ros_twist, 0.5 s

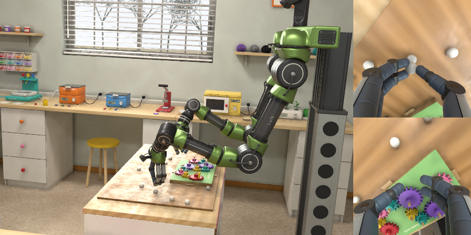R 542 -141 857, -1 0 -100, -58 -82 0, 28, tips 0 -23 145, 12 22 146, -12 22 147. L 587 235 823, 0 1 -100, 65 -76 0, 10, tips 0 14 144, 12 -13 147, -12 -12 146. Base. Camera 255 1837 1434, 16 -97 -20, -98 -17 4

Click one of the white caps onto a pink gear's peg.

right_twist: {linear: {x: 0.179, y: 0.108, z: -0.011}, angular: {x: -0.01, y: 0.00, z: 0.09}}
right_gripper: {position: 0.028}
right_thumb: {thumb_x: 0.000, thumb_y: 0.000, thumb_z: 0.000}
right_index: {index_x: 0.000, index_y: 0.000, index_z: 0.000}
right_middle: {middle_x: 0.000, middle_y: 0.000, middle_z: 0.000}
left_twist: {linear: {x: -0.068, y: -0.207, z: 0.019}, angular: {x: -0.01, y: 0.01, z: -0.04}}
left_gripper: {position: 0.000}
left_thumb: {thumb_x: 0.000, thumb_y: 0.000, thumb_z: 0.000}
left_index: {index_x: 0.000, index_y: 0.000, index_z: 0.000}
left_middle: {middle_x: 0.000, middle_y: 0.000, middle_z: 0.000}
cmd_vel: {linear: {x: 0.000, y: 0.000}, angular: {z: 0.000}}
